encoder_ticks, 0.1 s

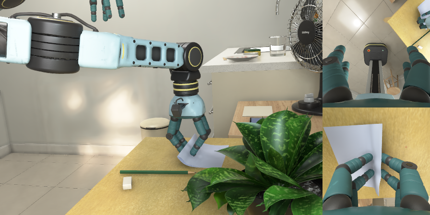R joints 76 29 -84 45 -98 81 64, 617 -294 20, 0 0 -100, -66 75 0, 9, tips 19 -14 130, 19 12 130, -19 12 130, -19 -12 130. L joints 113 -17 -68 16 -98 115 -55, 547 -6 360, 0 0 -100, 0 -100 0, 112, tips 19 66 131, 19 -66 131, -19 -66 131, -19 66 131. Torso joints 611. Camera 196 -957 297, 46 86 -21, 87 -48 -8
2918,2380,1097,2554,932,2971,2779,9,19,-14,130,19,12,130,-19,12,130,-19,-12,130,3333,1857,1271,2230,933,3355,1425,112,19,66,131,19,-66,131,-19,-66,131,-19,66,131,611

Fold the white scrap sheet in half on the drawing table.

2923,2388,1098,2572,932,2978,2788,42,19,-29,131,19,29,131,-19,29,131,-19,-30,131,3333,1857,1271,2230,933,3355,1425,112,19,66,131,19,-66,131,-19,-66,131,-19,66,131,611
